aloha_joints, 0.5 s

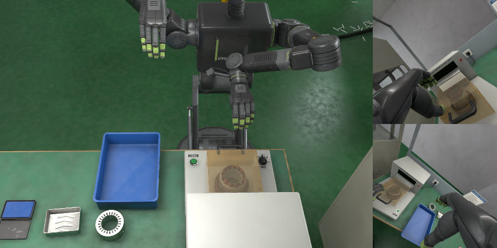R joints 4 138 44 92 127 -87 32, 343 -271 499, 0 0 -100, 100 0 0, 96, tips 15 -12 123, 21 106 124, 4 106 125, -13 107 122, -28 104 102. L joints 119 8 -108 131 -141 104 -56, 417 -19 201, 60 0 -80, -80 0 -60, 56, tips 15 -11 125, 21 -81 126, 4 -82 126, -12 -85 121, -28 -82 109. Torso joints 305. Camera 1212 -212 1178, -63 1 -78, 1 100 1
[2.070, 0.144, -1.886, 2.281, -2.458, 1.813, -0.978, 0.58, 0.015, -0.011, 0.125, 0.021, -0.081, 0.126, 0.004, -0.082, 0.126, -0.012, -0.085, 0.121, -0.028, -0.082, 0.109, 0.065, 2.406, 0.766, 1.598, 2.222, -1.521, 0.562, 1.00, 0.015, -0.012, 0.123, 0.021, 0.106, 0.124, 0.004, 0.106, 0.125, -0.013, 0.107, 0.122, -0.028, 0.104, 0.102, 0.305]

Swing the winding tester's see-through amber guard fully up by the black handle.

[2.014, -0.229, -2.203, 2.232, -2.542, 2.015, -0.552, 0.43, 0.015, -0.019, 0.125, 0.021, -0.075, 0.126, 0.004, -0.077, 0.126, -0.012, -0.073, 0.122, -0.028, -0.075, 0.109, 0.065, 2.409, 0.767, 1.598, 2.224, -1.521, 0.564, 1.00, 0.015, -0.012, 0.123, 0.021, 0.106, 0.124, 0.004, 0.106, 0.125, -0.013, 0.107, 0.122, -0.028, 0.104, 0.102, 0.305]
